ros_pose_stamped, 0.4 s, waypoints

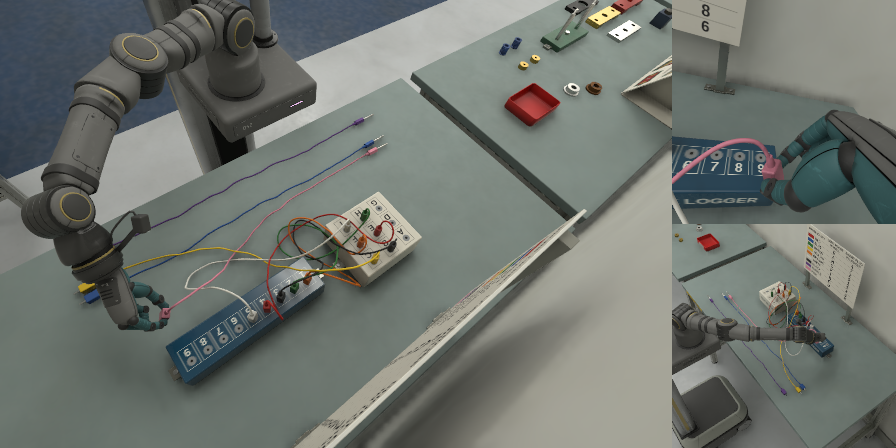R 542 -418 135, 22 35 -91, 86 -51 1, 6, tips 13 27 104, 13 52 105, 5 38 53. Base. Camera 804 -329 747, -33 36 -87, 62 78 10
pose: {position: {x: 0.5422, y: -0.4179, z: 0.1347}, orientation: {x: -0.848, y: -0.486, z: -0.187, w: 0.102}}
gripper: {position: 0.0057}
thumb: {thumb_x: 0.0127, thumb_y: 0.0267, thumb_z: 0.1039}
index: {index_x: 0.0129, index_y: 0.0518, index_z: 0.1049}
middle: {middle_x: 0.0054, middle_y: 0.0382, middle_z: 0.0528}
base: {forward: 0.0000, left: 0.0000, turn_left: 0.000}

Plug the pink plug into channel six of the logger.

pose: {position: {x: 0.5866, y: -0.3629, z: 0.1301}, orientation: {x: -0.847, y: -0.404, z: -0.317, w: 0.140}}
gripper: {position: 0.0000}
thumb: {thumb_x: 0.0135, thumb_y: 0.0343, thumb_z: 0.1016}
index: {index_x: 0.0139, index_y: 0.0447, index_z: 0.1029}
middle: {middle_x: 0.0054, middle_y: 0.0374, middle_z: 0.0534}
base: {forward: 0.0000, left: -0.0002, turn_left: 0.000}
